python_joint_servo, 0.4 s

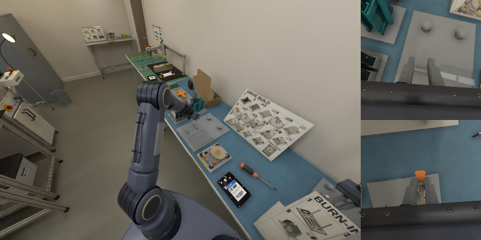R joints 23 43 -18 65 -5 76 0, 457 -493 107, -22 13 -97, 55 84 -1, 13. L joints -3 42 -20 89 51 19 102, 652 247 126, 60 -22 -77, -34 -94 0, 24. Torso joints 580. Camera 44 39 735, 61 34 -71, 49 -87 0
right.servo_j([0.397, 0.752, -0.322, 1.132, -0.083, 1.333, -0.001])
right.gripper.move(0.013)
left.servo_j([-0.056, 0.737, -0.348, 1.547, 0.887, 0.334, 1.776])
left.gripper.move(0.024)
torso.move(0.580)

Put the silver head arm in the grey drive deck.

right.servo_j([0.198, 0.677, -0.341, 1.325, 0.000, 1.248, 0.404])
right.gripper.move(0.000)
